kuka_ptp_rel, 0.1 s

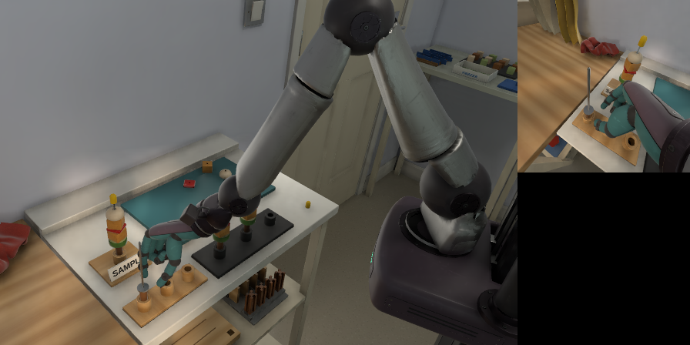R joints -21 41 4 114 3 -19 36, 530 254 67, 5 46 -89, 99 -11 0, 13, tips 15 27 125, 15 67 126, 6 43 74, -10 40 66, -21 39 59. Torso joints 680. Camera 158 738 710, 29 -78 -55, -91 -40 9

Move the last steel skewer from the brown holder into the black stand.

GRIP(12.8)
